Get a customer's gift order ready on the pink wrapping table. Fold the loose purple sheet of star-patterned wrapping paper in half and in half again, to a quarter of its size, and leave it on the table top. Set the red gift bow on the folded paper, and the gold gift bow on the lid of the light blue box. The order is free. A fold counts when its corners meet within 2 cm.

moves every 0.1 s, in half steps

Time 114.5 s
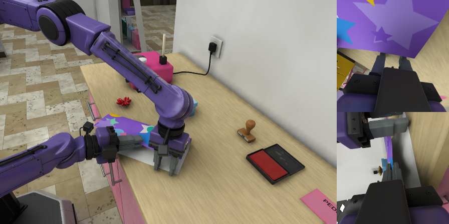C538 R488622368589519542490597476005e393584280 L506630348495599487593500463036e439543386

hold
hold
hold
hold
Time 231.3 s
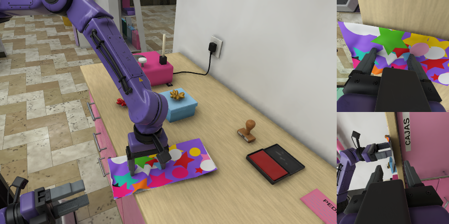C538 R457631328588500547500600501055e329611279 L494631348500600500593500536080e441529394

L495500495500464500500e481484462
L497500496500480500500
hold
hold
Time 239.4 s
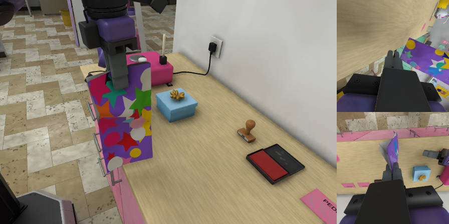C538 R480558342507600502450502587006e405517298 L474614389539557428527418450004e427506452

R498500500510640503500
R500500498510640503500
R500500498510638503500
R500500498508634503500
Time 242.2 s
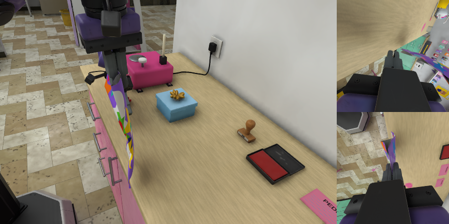C538 R480558342507600502588493547006e406518297 L474614389539557428527418450004e427506452

hold
hold
hold
hold
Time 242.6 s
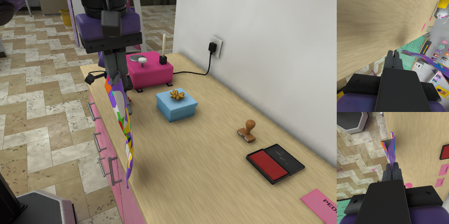C538 R480558342507600502588493547006e406518297 L474614389539557428527418450004e427506452

hold
hold
hold
hold
hold
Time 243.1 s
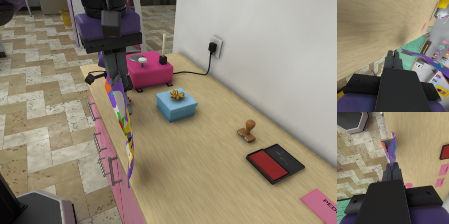C538 R480558342507600502588493547006e406518297 L474614389539557428527418450004e427506452

hold
hold
hold
hold
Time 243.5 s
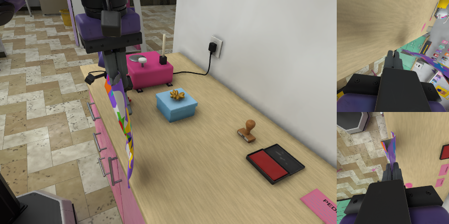C538 R480558342507600502588493547006e406518297 L474614389539557428527418450004e427506452

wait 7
R502500502502500498500
R515504508509500491500
R531510518516500482500
R544520524519500475500
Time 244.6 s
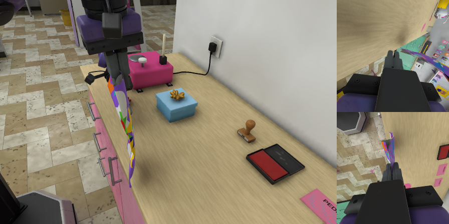C538 R482559343510599505588488546006e406520296 L474614389539557428527418450004e427506452

R550528527518500471500
R552534529516500471500
R552536529515500474500
R552536529513500476500
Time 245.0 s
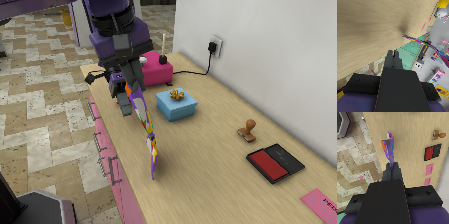C538 R490563347525596515585471545006e407525293 L474614389539557428527418450004e427506452

R552538527511500478500
R550540527511500480500
R548540526511500480500
R548542524511500480500
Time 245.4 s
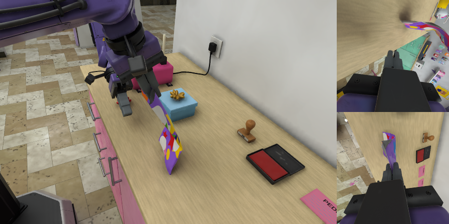C538 R498570352535591520581459543006e409531295 L474614389539557428527418450004e427506452

R545544522511500478500
R543546522511500478500
R540548523509500479500
R537550521509500481500
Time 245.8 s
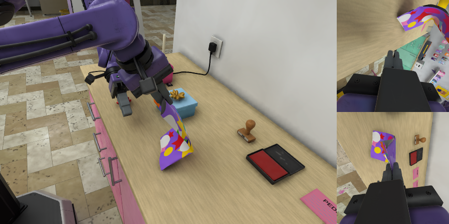C538 R505577355545585526576448540006e410538296 L474614389539557428527418450004e427506452

R535554519510500483500
R532556516510500483500
R528552514508500485500
R520538511
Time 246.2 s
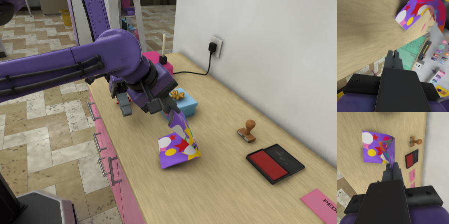C538 R510586358553579530570439537006e410545298 L474614389539557428527418450004e427506452

R511520507503500494500
hold
hold
hold
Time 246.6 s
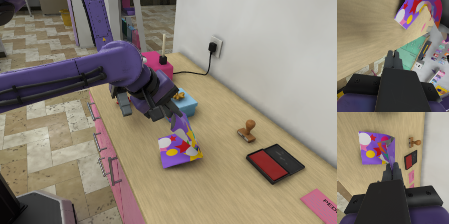C538 R512588359555578531569437536006e410547299 L474614389539557428527418450004e427506452

hold
hold
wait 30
R502504502502502498500 L528498484500496500500
R503508504501506496500 L556498468500494500500
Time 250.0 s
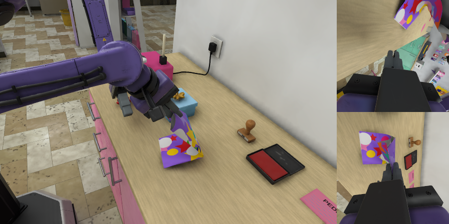C538 R512589359555577531568437536006e410547299 L476614388539557428527418450004e427506451

R505514507501508494500 L582500454500492500500
R507516507503508494500 L592502451500492500500
R509518507503508494500 L595508457500492500500
R507516507503508494500 L596514462500492500500
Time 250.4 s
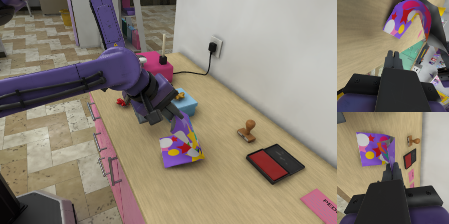C538 R513591360559575529568434532006e410549299 L491614381542557430530418451004e433509443

R505516509503508494500 L597520470500490500500
R505516509503508494500 L595528475502490500500
R505516509503508495500 L576538479
R507516509501508496500 L550548485
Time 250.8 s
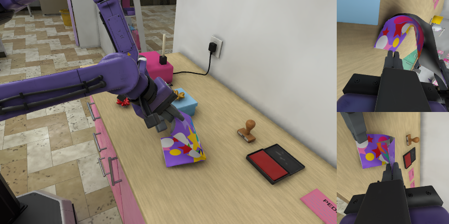C538 R514594362563573528567431528006e409551300 L505619376545558432532418452004e439515434

R507516507501510494500 L527552492
R507516509501510494500 L514550498
R505516507503510494500 L506542501
R505514507503508494500 L502532500
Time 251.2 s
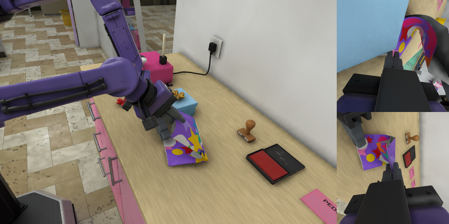C538 R515596363567570525566429523006e409552302 L507627376545558432532418452004e442523431

L500520500
R500506502 L498510498
R495504497e499512492 L493504495500498500500
R491508491500500498500 L486504490e499500506
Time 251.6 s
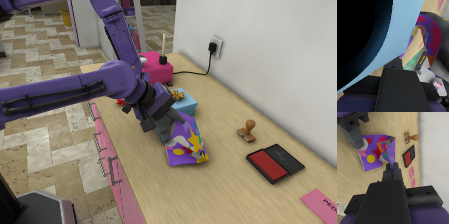C538 R515598363568569524565428522006e409553302 L507628375546557432532418452003e443525430

R486514486501500496500 L477504483500496500500e499500508
R479518481503502494500 L470504476500494502500e499496504
R473522478503502494500 L466504470500494502500
R470522474503500492500 L461504467500492502500
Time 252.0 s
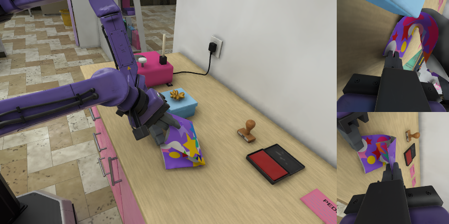C538 R512600360571566525563425521006e408556295 L503628372548557433533418454003e443524431

R470524472503500492500 L461504465500492502500
R470524474503500492500 L461504465500492500500
R473522478503500494500 L463504469502494500500
R477518481501500494500 L468504474502494500500
